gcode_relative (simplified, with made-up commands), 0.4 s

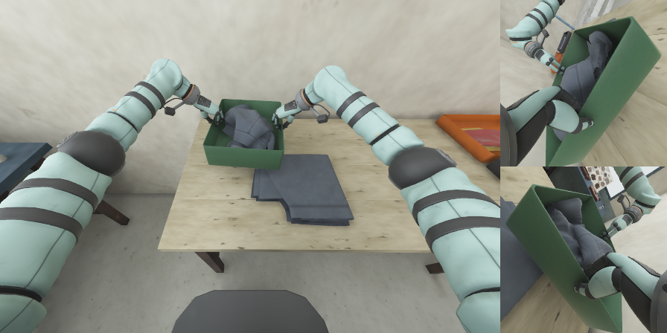R 667 -115 944, 25 -3 -97, 10 100 0, 0, tips 13 35 104, 18 45 105, 3 46 104. L 689 131 945, 26 -2 -96, 10 100 0, 0, tips 13 -34 104, 18 -43 106, 3 -44 106. Base. Head 0 40. Camera 170 0 1321, 64 0 -77, 0 -100 0

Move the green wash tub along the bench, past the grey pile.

T1 G91 G1 X-0.4 Y-0.2 Z0.2
T1 M100 (thumb) 1.1 0.7 -0.6
T2 G91 G1 X-0.3 Y-0.2 Z0.3
M100 (base) 0.9 6.9 0.0
